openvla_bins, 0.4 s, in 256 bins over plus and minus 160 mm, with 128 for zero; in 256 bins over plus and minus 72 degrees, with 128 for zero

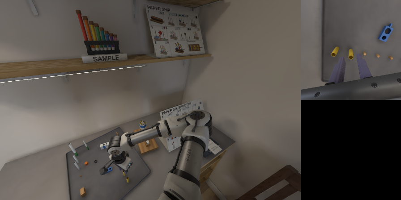R -151 393 565, 0 85 52, -88 -25 41, 28. Base. Head 0 31. Camera 697, 0 -85 -52

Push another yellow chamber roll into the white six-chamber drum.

128 136 134 128 128 128 46 128 128 128 128 128
